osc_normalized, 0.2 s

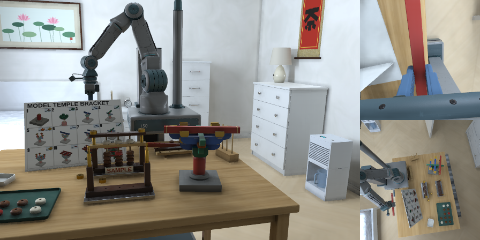R -31 -318 974, -1 -1 -100, -100 -1 1, 17. Base. Camera 1556 -215 1217, -95 22 -20, 23 97 1

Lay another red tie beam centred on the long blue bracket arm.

[0.010, -0.064, 0.276, 0.006, 0.000, -0.007, 0.81, 0.000, 0.000, 0.000]
